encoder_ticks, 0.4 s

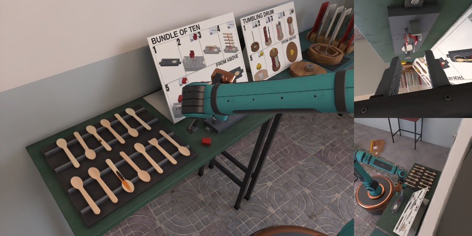R joints -27 -9 126 -53 73 112, 552 62 68, 35 -68 -64, 89 45 0, 37. Camera 42 538 618, 64 -39 -65, -49 -87 4
1737,1951,3482,1443,2879,3323,37

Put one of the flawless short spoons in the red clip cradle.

1677,1882,3532,1412,2764,3212,37
